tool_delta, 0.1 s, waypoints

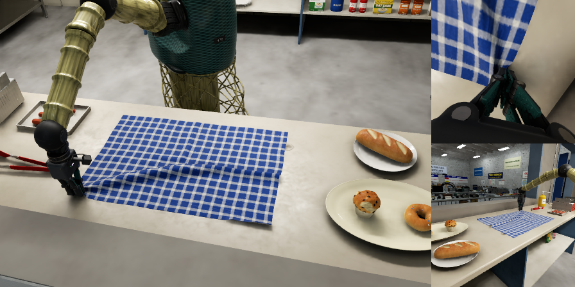R -506 915 845, 0 100 0, -21 0 -98, 2. Camera 940, -4 66 75, 100 6 0

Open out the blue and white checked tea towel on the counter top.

R500507501500500500511
